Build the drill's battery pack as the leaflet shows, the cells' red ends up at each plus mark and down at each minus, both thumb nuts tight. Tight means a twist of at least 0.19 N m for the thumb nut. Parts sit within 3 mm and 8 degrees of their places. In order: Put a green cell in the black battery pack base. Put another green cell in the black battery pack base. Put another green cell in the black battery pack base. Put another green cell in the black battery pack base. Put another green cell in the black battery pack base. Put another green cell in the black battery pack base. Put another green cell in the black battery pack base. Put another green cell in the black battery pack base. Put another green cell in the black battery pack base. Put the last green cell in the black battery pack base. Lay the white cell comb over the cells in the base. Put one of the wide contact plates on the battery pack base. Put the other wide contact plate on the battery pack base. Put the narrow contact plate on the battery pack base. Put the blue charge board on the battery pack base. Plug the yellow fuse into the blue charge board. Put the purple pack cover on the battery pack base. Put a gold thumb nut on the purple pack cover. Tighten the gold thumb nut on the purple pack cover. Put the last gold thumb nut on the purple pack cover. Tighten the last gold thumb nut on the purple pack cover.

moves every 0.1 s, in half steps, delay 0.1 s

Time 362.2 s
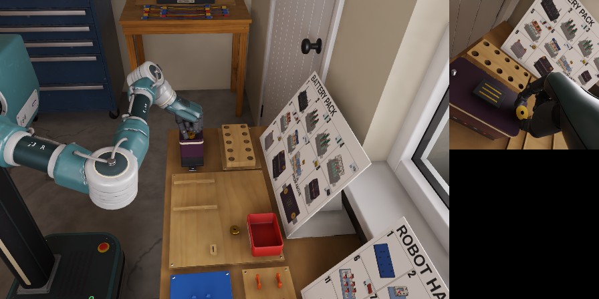C541 R475662452503600499599497510007t506531624i524560625m506545569r490541562l478540556e445624367

Rt511513496i494490496
Rt510514496
hold
Rt502499499i498502500
Rt501496499i499505500
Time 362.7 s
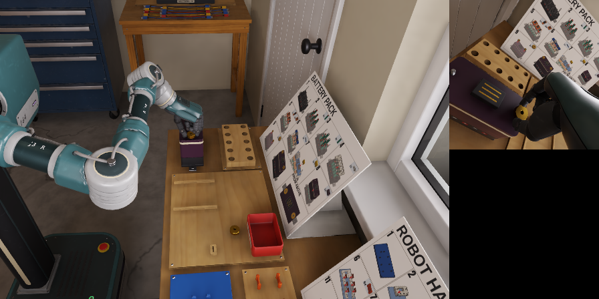C541 R475662452503600499599497510010t516529625i516564625m506545569r490541562l478540556e445624367

Rt499496499
Rt494498500i506503500
Rt487502500i512498500
Rt484507500i515494500
Rt488509500i511492500
